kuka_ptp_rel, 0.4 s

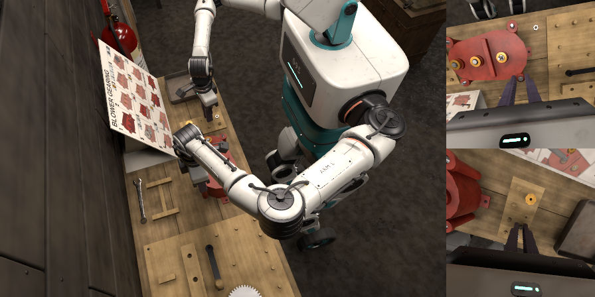R joints 82 51 -100 119 -102 78 -122, 378 -202 848, 0 0 -100, 20 -98 0, 12. L joints 97 27 -104 95 95 -79 -112, 469 103 915, 0 0 -100, -2 100 0, 24. Torso joints 379. Base. Camera 459 559 1824, -8 -52 -85, -96 27 -7

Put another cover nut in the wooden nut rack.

R: PTP_REL {A1 -0.57, A2 -0.20, A3 -0.32, A4 -0.40, A5 -0.61, A6 -0.51, A7 -0.03}
R: GRIP(24.0)
L: GRIP(0.0)
